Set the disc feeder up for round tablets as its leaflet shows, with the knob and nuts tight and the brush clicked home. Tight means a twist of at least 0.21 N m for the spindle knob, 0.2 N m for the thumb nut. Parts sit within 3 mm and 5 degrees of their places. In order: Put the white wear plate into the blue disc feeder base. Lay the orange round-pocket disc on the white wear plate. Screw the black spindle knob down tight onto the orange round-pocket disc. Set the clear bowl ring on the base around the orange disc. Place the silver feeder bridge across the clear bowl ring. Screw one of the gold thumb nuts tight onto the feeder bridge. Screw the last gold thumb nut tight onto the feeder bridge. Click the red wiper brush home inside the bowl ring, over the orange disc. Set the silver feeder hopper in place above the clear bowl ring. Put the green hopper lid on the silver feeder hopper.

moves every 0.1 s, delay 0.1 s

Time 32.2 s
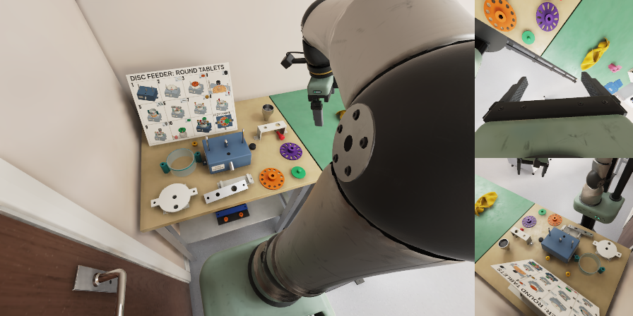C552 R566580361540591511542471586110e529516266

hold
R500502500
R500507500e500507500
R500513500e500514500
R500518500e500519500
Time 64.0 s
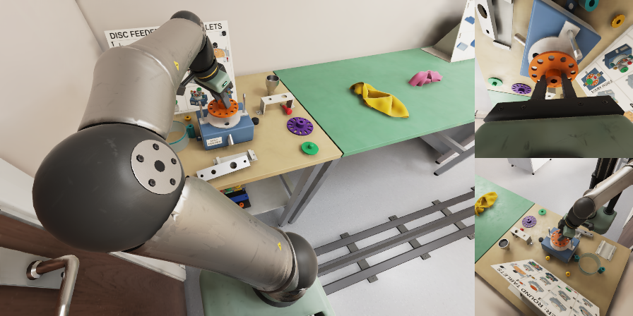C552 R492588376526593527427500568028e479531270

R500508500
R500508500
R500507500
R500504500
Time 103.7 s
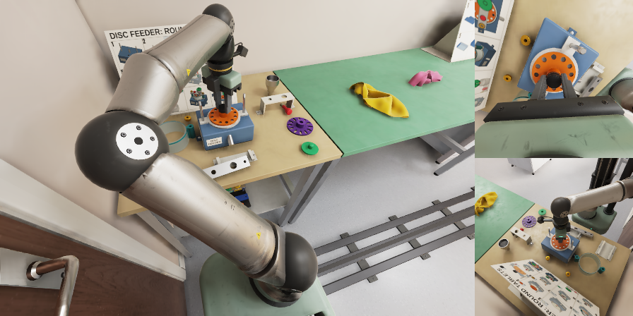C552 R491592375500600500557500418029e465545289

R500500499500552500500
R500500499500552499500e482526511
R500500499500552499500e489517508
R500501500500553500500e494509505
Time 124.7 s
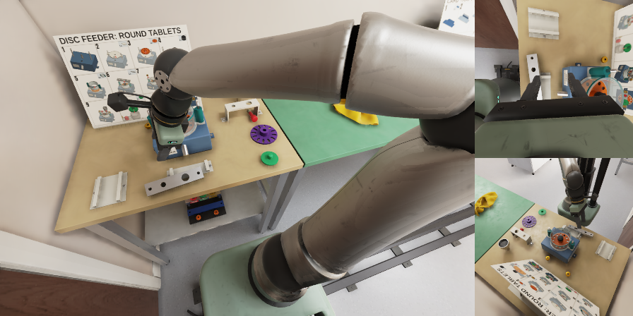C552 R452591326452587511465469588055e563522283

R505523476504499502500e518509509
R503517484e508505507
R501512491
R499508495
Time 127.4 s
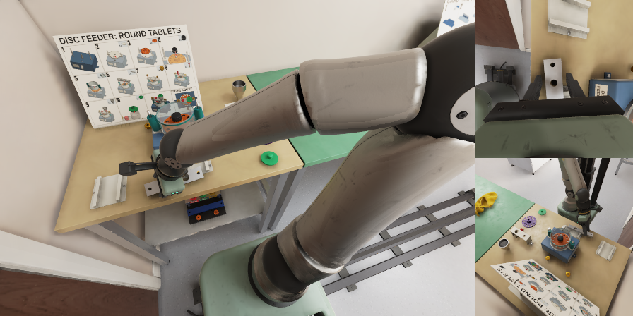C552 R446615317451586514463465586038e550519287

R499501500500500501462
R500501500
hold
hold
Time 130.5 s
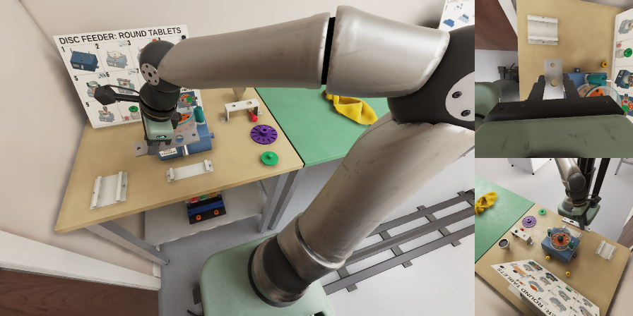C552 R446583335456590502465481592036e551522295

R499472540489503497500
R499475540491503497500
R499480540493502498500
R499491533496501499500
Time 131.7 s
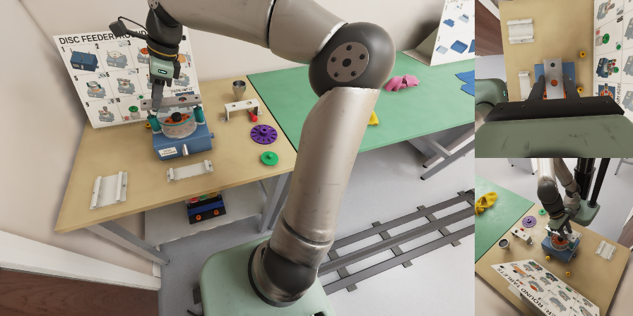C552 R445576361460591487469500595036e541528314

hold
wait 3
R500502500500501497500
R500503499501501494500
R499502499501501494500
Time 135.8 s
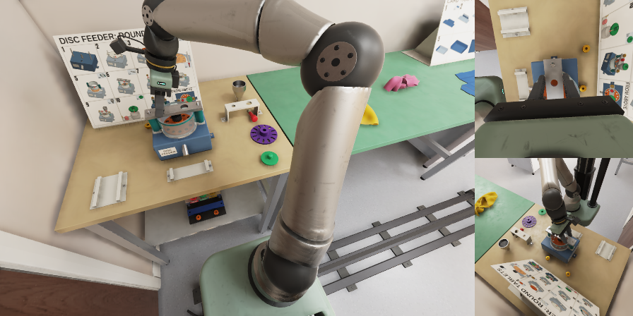C552 R445583361468594489470501596036e538528316

R500503500
R500503500
hold
R500502500500500500515
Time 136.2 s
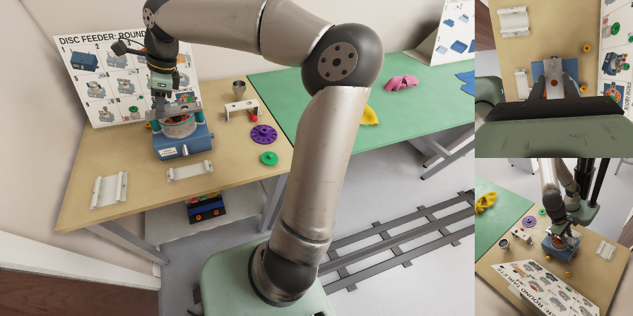C552 R445584361468594489470501595036e538529316

hold
hold
hold
hold
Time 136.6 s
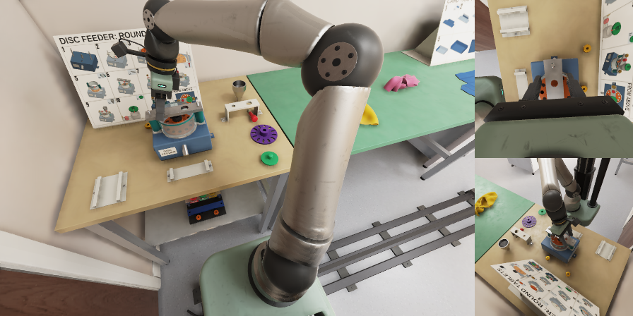C552 R445584361468594489470501595051e538529316

hold
R502493501
R505485502
R506478504500499500500
R504475506501498499500
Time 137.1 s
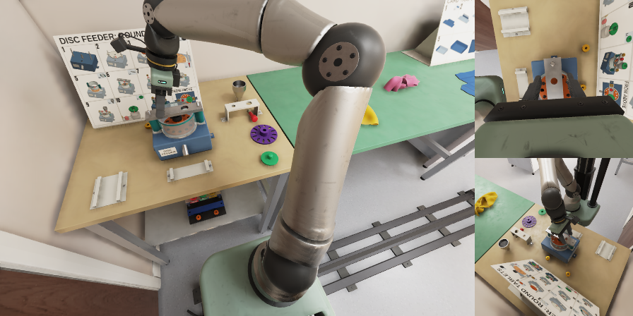C552 R446580362468594489470501595051e539528315

R495481510502497498500
R484491514503495497490
R473504519504491495500
R468512520506487492500
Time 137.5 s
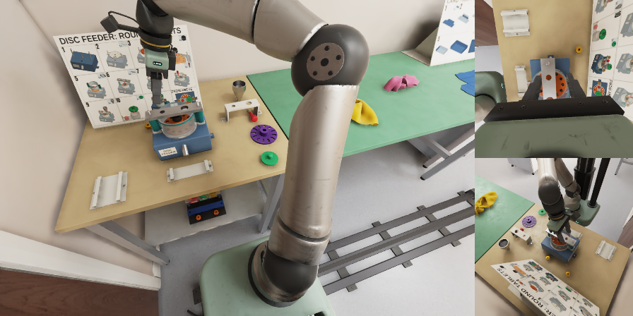C552 R442573367472595490464499593041e529532323

R468518520507486491500
R471522518507485491500
R474526516506485491500
R476530515506485491500
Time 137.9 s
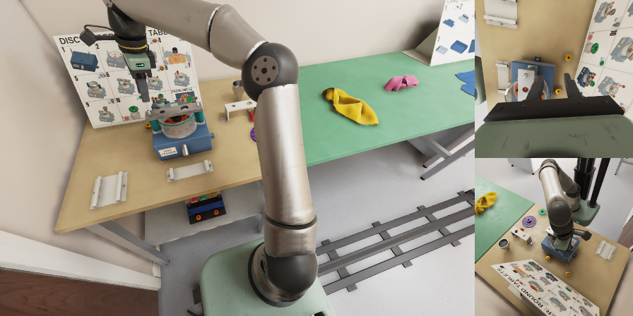C552 R429582375487599495444497583041e510543333

R478533514505486492500
R480535513504488493500
R485531510503492495500
R491523506501496498500
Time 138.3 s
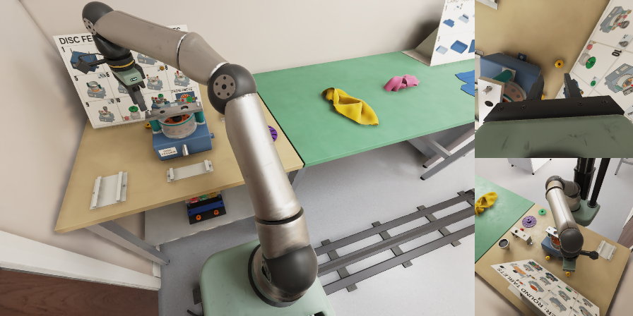C552 R420596381499600499428500570041e496553336

R496516503
R498510502
R499505500
R499503500
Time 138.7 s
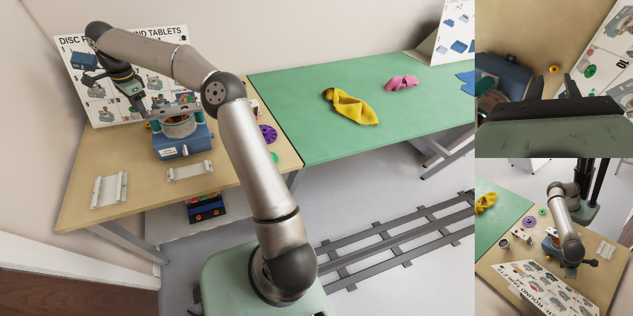C552 R418603382500600500427500568041e495555338

R500502500
hold
hold
hold
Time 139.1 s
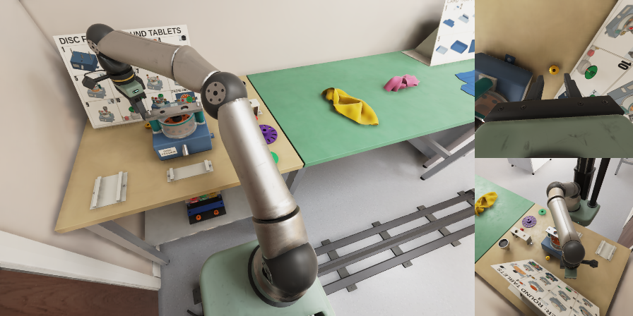C552 R418603382500600500427500568041e496555338

hold
R500506501e502504503
R500513501e503505505
R501519501e505503505
R501522500501500499500e505503505
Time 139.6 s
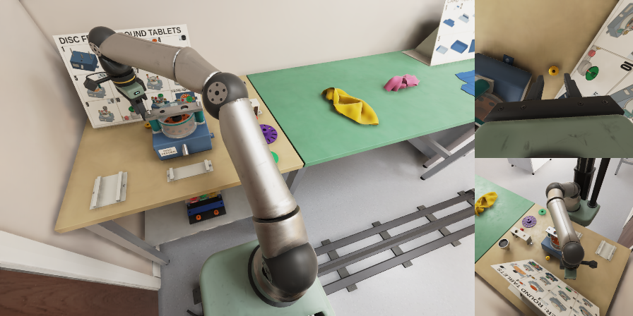C552 R418607382500600500427500568041e497556339

R501522501
R500519500
R500514500
R500509500
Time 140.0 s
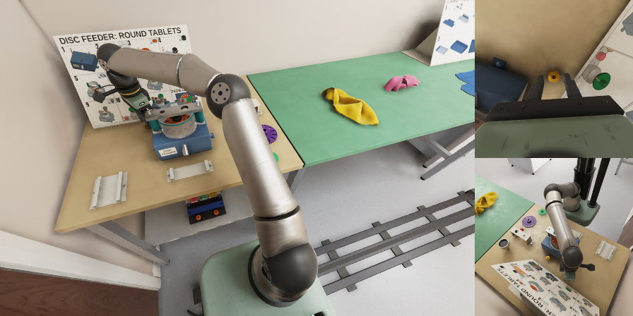C552 R418617383501600501427500568041e498558341

R500505500
R500503500
hold
hold
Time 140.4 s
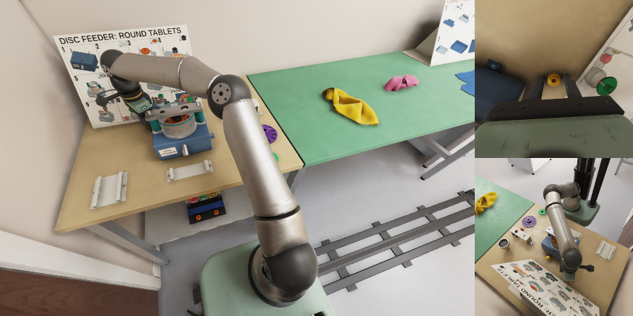C552 R418618383501600500427500568041e498559341

R500500500500500500460
hold
hold
hold
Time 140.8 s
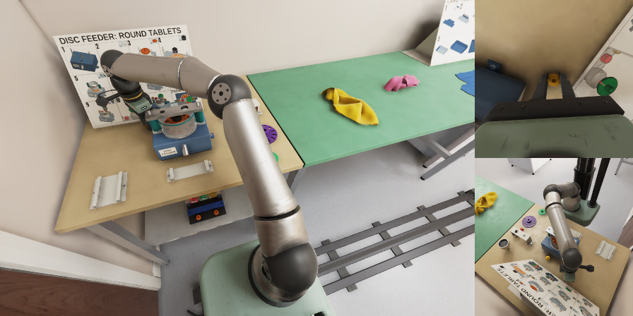C552 R418618383501600500427500568025e498559341

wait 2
R500492500
R500483500
R501473499500499500500
R502465497500496500500
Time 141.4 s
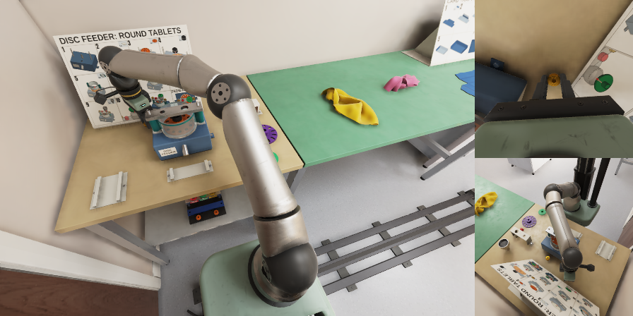C552 R418613383501600501427500568025e498557340

R507458491500486500500
R514454484500475500500
R520452478499464500500e521479491
R522452474499456500500e524480491
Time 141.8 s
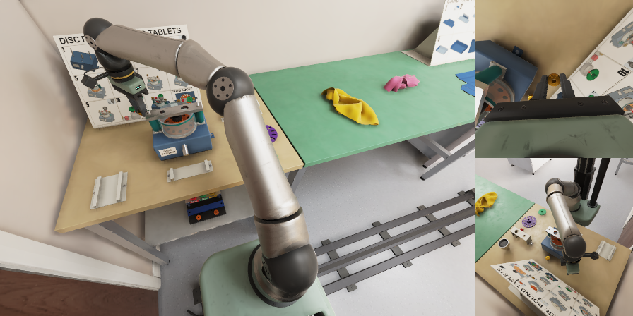C552 R422594378500600501411500545025e503549335

R523456472500456499500e525480489
R524461471500462499500
R522471474499473500500
R520481477499483500500
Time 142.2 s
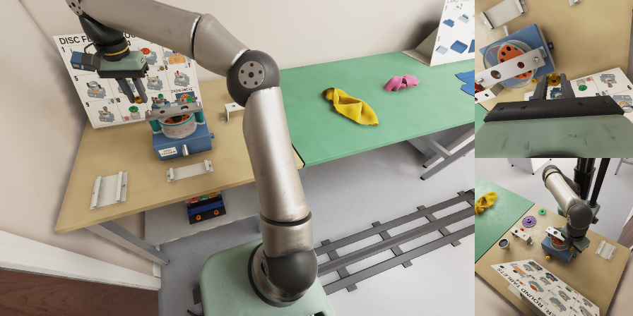C552 R432576365500600501401500486025e514540330

R514495484
R508505490499498499500
R504509496
R501507498500500500500
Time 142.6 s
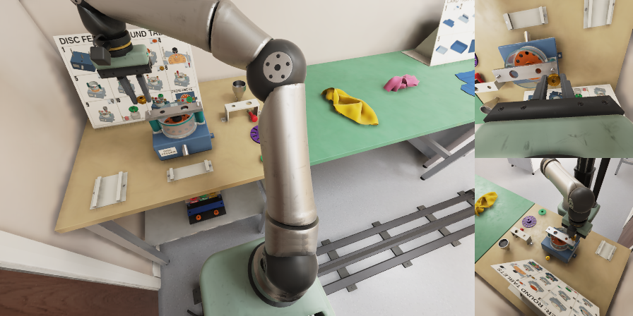C552 R438574359501600500403501475025e520537328

R500505500
hold
R500501500
hold
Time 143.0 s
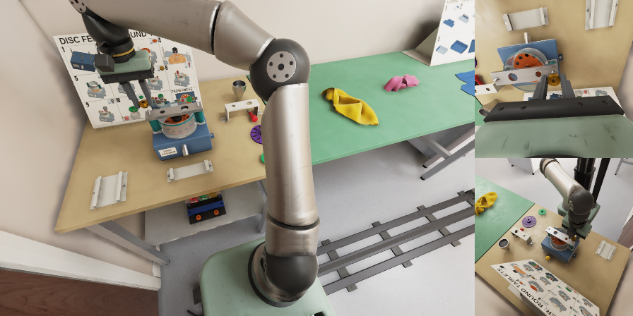C552 R438576359501600500403501475025e521537328

hold
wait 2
R500502500
R500505500500500501500
R501506501
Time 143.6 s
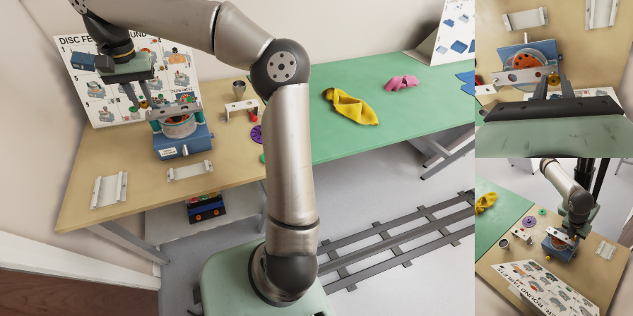C552 R438577359500600500403500475025e521537328

R501506500
R500507500
R500508500
R500507500
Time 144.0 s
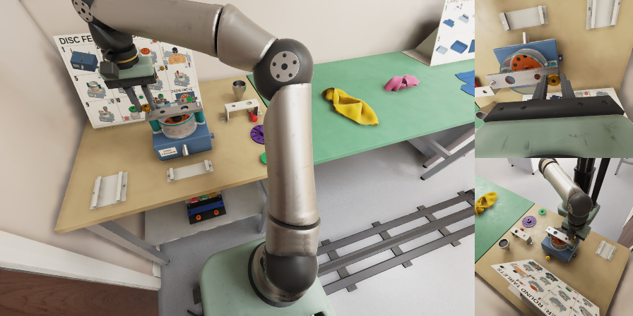C552 R438581359500600500403500475025e522537328

R500505500
R499503500
hold
hold
R499501500500522500500
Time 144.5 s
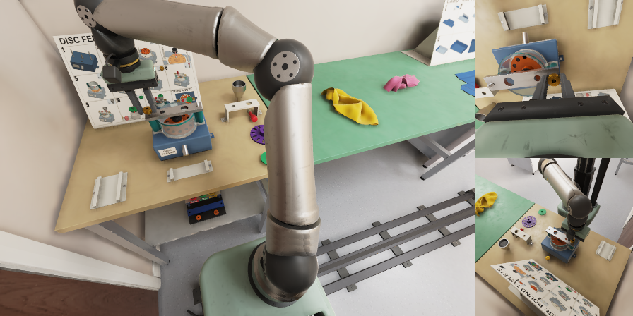C552 R438582359500600500403500475025e522537329

R499502500500544500500e496492488
R499502500500552500500
R499501500500552500500
R499501500500552500500
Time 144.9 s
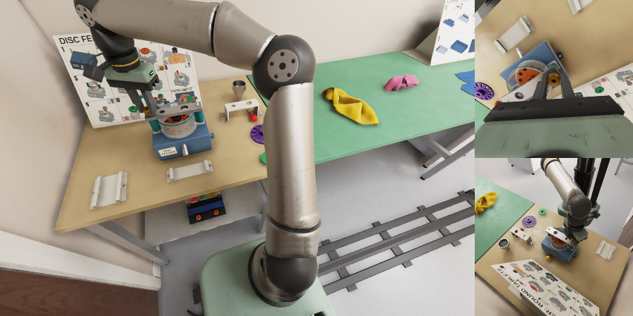C552 R438581359500600500407500537025e520533322

R499501500500553500500
R499501500500553500500e495493488
R499501500500552500500
R499501500500552500500
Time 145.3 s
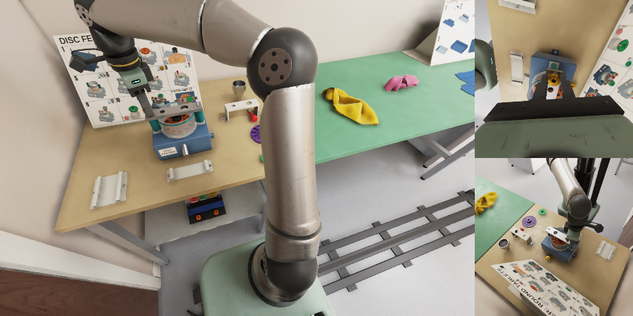C552 R438582359500600500461500592025e518530316

R499501500500552500500
R499501500500552500500
R499501500500552500500
R499501500500552500500e496497492
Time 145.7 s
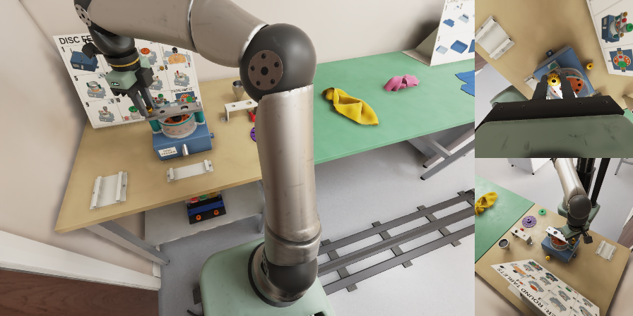C552 R438582359500600500539500592025e515527311

R499501500500552500500
R499501500500553500500
R499501500500552500500
R499501500500552500500
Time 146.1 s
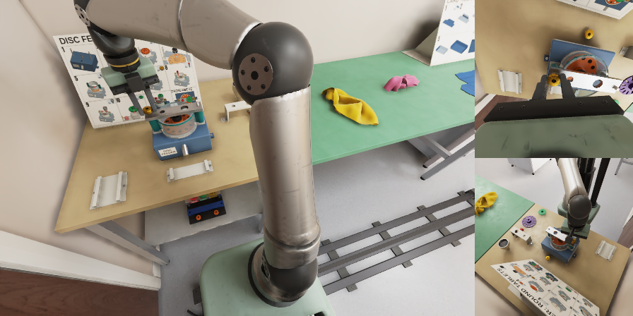C552 R438582359500600500593500536025e512526308

R499501500500552500500
R499501500500552500500
R499501500500552500500e498499496
R499501500501552500500
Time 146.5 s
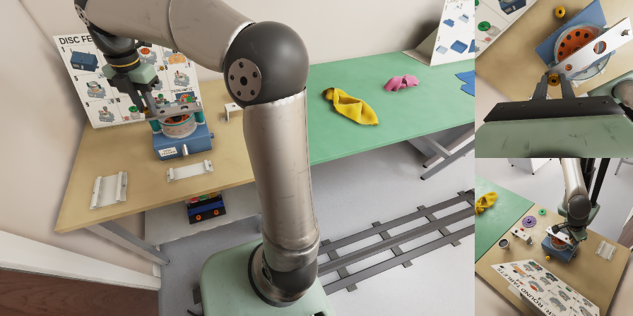C552 R438582359500600500591500458025e511525305

R499501500500552500500
R499501500500552500500
R499501500500552500500
R499501500500552500500
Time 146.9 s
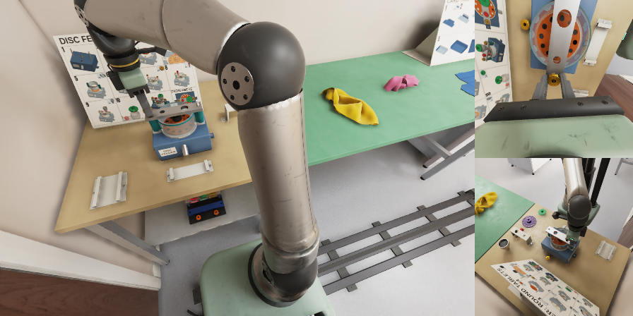C552 R438582359500600500534500406025e509525303

R499501500500548500500
R499501500500530500500
hold
hold
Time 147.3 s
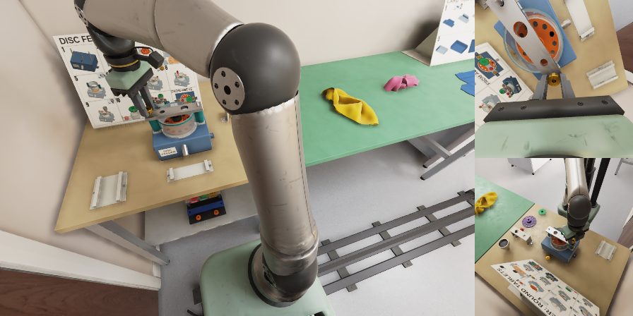C552 R438582359500600500478500402025e507524301

R499501500500500500500
hold
hold
R499501500500499500511
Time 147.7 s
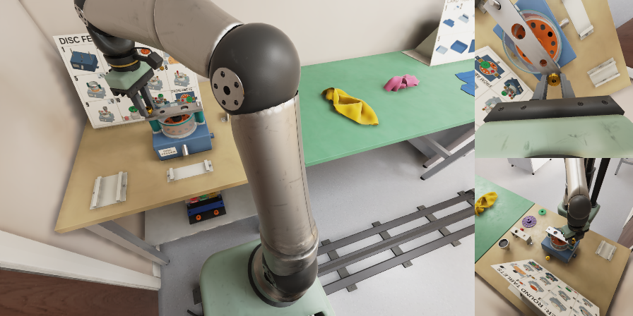C552 R438582359500600500477500403025e507524301

hold
hold
hold
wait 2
R500500500501496500500
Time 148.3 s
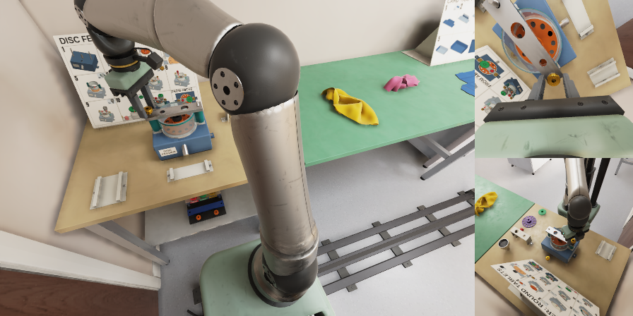C552 R438582359500600500478500402036e507525301

R500500500500478500500
R500499499500458500500
R501500500500449500500e506501507
R500500500500448500500
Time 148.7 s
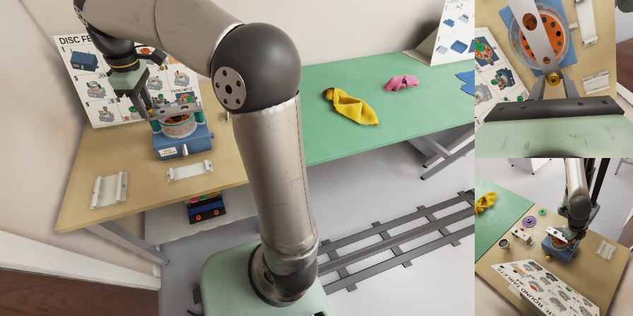C552 R438582359500600500521500402036e509525303

R500500501500448500500
R500499500500448500500
R501500500500448500500
R500501500500448500500
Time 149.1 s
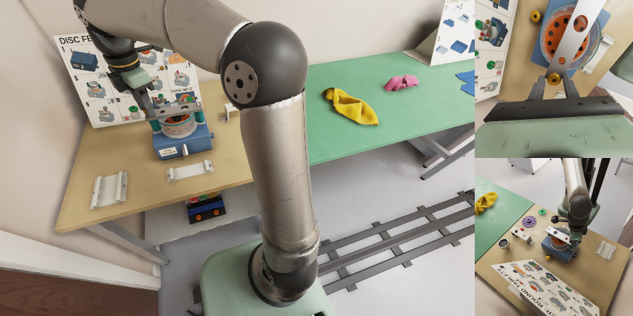C552 R438582359500600500585500447036e511525305

R500500500500448499500
R500500500500448499500e505503510
R499500500499448500500
R500500500499448500500
